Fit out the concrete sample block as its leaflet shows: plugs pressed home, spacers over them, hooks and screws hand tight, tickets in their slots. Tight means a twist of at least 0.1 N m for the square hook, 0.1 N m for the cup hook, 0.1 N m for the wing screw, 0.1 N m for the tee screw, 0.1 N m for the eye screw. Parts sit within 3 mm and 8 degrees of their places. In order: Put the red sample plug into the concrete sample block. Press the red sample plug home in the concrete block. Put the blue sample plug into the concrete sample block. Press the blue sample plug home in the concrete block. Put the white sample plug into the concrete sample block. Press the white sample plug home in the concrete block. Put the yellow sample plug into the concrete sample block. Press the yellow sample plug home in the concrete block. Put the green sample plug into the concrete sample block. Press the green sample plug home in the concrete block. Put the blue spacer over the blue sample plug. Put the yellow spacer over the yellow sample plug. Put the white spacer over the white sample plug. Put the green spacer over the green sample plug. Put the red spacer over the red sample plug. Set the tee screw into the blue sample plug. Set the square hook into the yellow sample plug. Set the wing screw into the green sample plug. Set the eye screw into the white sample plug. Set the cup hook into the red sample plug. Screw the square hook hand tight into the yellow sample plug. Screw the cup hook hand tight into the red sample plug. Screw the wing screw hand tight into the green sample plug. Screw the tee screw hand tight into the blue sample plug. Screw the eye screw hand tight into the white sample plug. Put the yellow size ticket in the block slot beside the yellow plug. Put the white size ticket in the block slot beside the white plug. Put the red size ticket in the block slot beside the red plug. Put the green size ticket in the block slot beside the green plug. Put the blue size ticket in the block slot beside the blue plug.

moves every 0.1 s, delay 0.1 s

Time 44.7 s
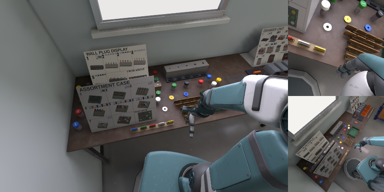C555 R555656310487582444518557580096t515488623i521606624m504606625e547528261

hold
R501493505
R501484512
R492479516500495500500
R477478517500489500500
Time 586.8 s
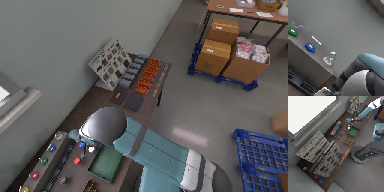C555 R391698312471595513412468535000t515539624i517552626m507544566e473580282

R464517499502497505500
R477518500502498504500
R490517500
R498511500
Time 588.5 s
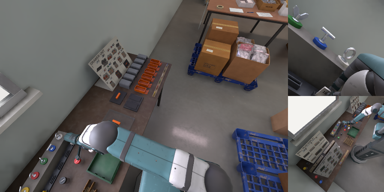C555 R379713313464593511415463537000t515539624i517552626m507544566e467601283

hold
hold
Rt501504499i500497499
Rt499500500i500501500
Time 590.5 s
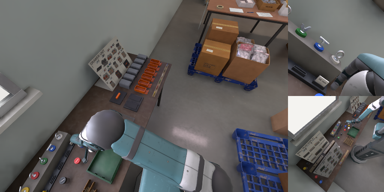C555 R403700304476597508411475538007t516531625i516562625m507544574e474575280

R546497483497500491500
R545500484497500491500
R544503484498499492500
R543506484498499492500
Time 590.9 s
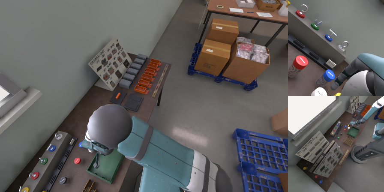C555 R423700297487599504409486538007t516531625i516562625m507544574e479566279

R542508484497500492500
R538507486497500492500
R531506489498499494500
R523504492499499496500
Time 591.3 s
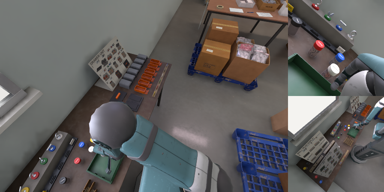C555 R440703291497600501408497538007t516531625i516562625m507544574e481564278

R515502495499500497500
R506501498
hold
hold
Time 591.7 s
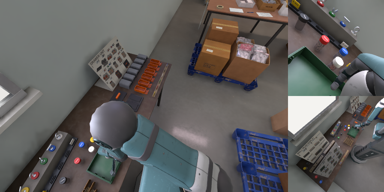C555 R444703289500600500408500538007t516531625i516562625m507544574e481563278

hold
B498500500
B493500500
B486500501
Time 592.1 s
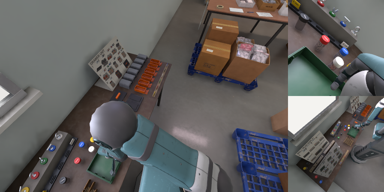C555 R444703289500600500408500538007t516531625i516562625m507544574e481563277

B478500501
B470500501
B463500502
B456500502
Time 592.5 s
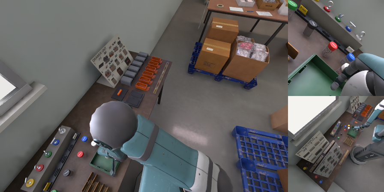C555 R444703289500600500408500538007t516531625i516562625m507544574e481563278

B450500502
B445500502
B441500503
B436500503
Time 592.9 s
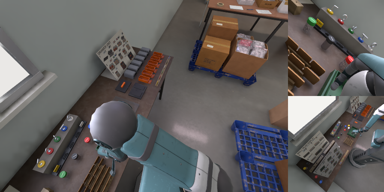C555 R444703289500600500408500538007t516531625i516562625m507544574e481563278

B433500503
B431500503
B430500503
B429500503
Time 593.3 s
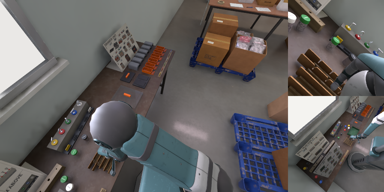C555 R444703289500600500408500538007t516531625i516562625m507544574e481563278

B429500503
B430500503
B432500503
B435500503
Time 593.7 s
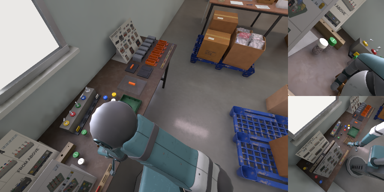C555 R444703289500600500408500538007t516531625i516562625m507544574e481563278

B440500502
B444500502
B449500502
B455500502
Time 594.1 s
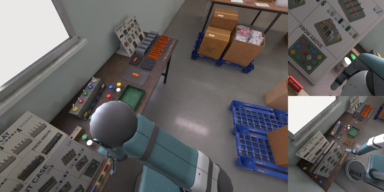C555 R444703289500600500408500538007t516531625i516562625m507544574e481563278

B461500502
B467500501
B475500501
B483500501
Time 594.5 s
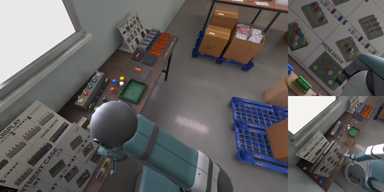C555 R444703290500600500408500538007t516531625i516562625m507544574e481563279

R501500501 B491500500
hold
hold
R503499509501502503500t499498500i499502500 B500500500
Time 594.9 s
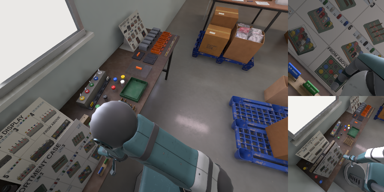C555 R444703289500600500408500538007t516531625i516562625m507544574e481563278

R506499517502505505500
R507504520503506506500
R506511519503505505500i500501500
R504515512502503503500
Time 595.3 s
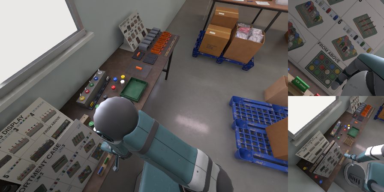C555 R446705297492600504411491545010t515529625i515564625m507544575e481567284

R501515505
R500509501
hold
R501500500
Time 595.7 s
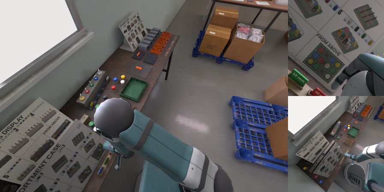C555 R446709298491600505411490545010t515529625i515564625m507544575e479572286

hold
R500501500
R496506500500499500500
R493512499
R494514498
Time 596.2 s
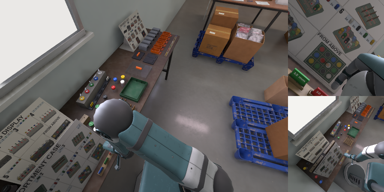C555 R445712298491600505411490544010t515529625i515564625m507544575e477574286

R498513498
R500508498
hold
R500500500500500500500
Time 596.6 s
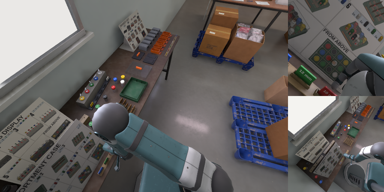C555 R444716298491600504411490544010t515529625i515564625m507544575e475578286

hold
Rt500506500i500496500
hold
Rt500506500i500495500
Rt500505500i500495500
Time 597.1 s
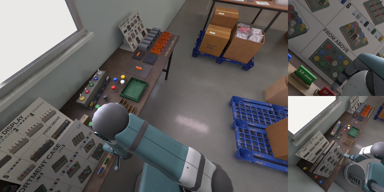C555 R444716298491600504411490544002t515535625i516560625m507544575e475578286

Rt500505500i500495500
Rt500505500i501495500
Rt500505500i501495500
Rt500503500i501495500
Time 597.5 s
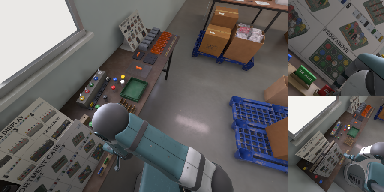C555 R444716298491600504411490544000t515540625i516555626m507544575e475578286

Rt500505498i500496498m500500499
Rt501507497i501494497m500500497
hold
Rt501506498i501495498m500500497
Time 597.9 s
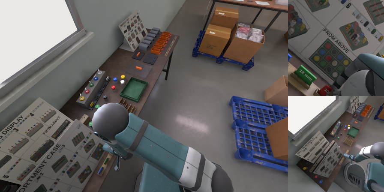C555 R444716298491600504411490544000t515541624i516555625m507544572e475578286

Rm500500497
hold
Rm500500497
hold
R500498500
R500496500
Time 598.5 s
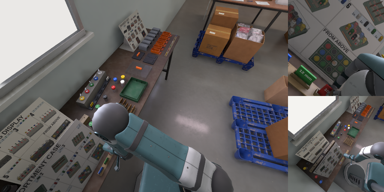C555 R444716298491600504411490544000t515541624i516555625m507544568e476578286

R501491500
R501487500
R501485500
R500485500
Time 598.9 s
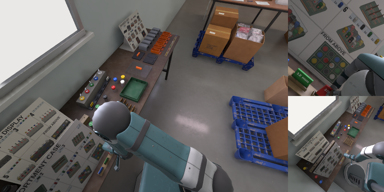C555 R444711298491599504411490544000t515541624i516555625m507544567e478573285

R500491500
hold
hold
R500491500
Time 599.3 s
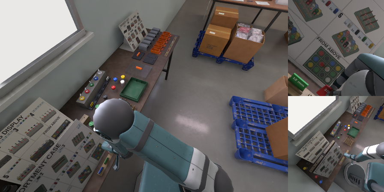C555 R444708298491600504411490544000t515541624i516555625m507544567e479571285

R500481500
R500474500
R500471501
R500475501
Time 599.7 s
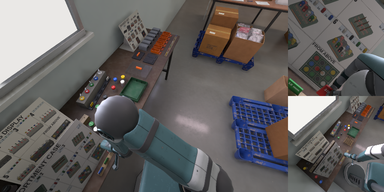C555 R444700298491599504411490544000t515541624i516555625m507544567e485561282

R500483500
R500492500
hold
hold
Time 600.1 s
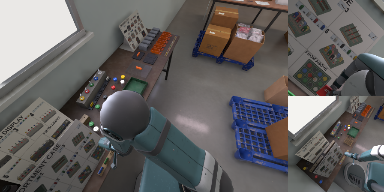C555 R444693298491600504411490544000t515541624i516555625m507544567e488557280

hold
B505500500
B514500499
B525500499
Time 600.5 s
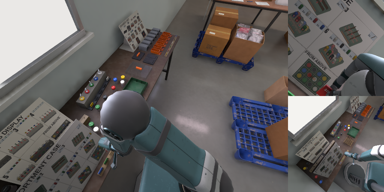C555 R444693298491600505411490544000t515541624i516555625m507544567e488557281

B534500498
B543500497
B551500497
B557500497
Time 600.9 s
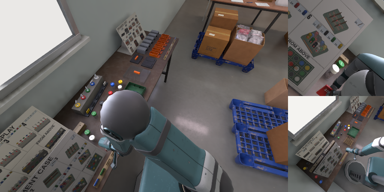C555 R444694298491600505411490544000t515541624i516555625m507544567e488557281

B561500496
B565500496
B567500496
B568500496
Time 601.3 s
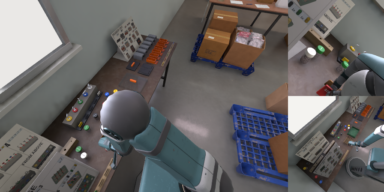C555 R444694298491600504411490544000t515541624i516555625m507544567e488557280

B567500496
B564500496
B559499496
B553500497
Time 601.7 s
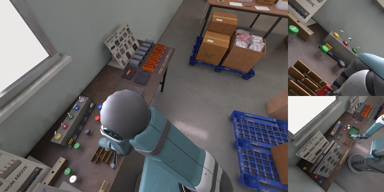C555 R444694298491600504411490544000t515541624i516555625m507544567e488557280

B546500500
B538500499
B528500498
B518500499
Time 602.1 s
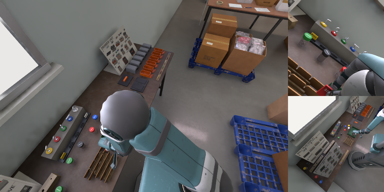C555 R444694297491600504411490544000t515541624i516555625m507544567e487557280

B508500500
hold
hold
R489498500501499501500 B500500500
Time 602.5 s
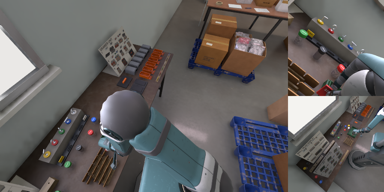C555 R444694298491600504411490544000t515541624i516555625m507544567e488557281

R477497501501498503500
R466496502502497504500
R458494503502496505500
R454494503502496505500
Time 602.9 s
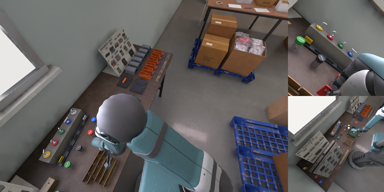C555 R430692299486599506410484540000t515541624i516555625m507544567e485559279

R452496502502496506500
R452499502502497506500
R453503502502497506500
R453509502502497506500
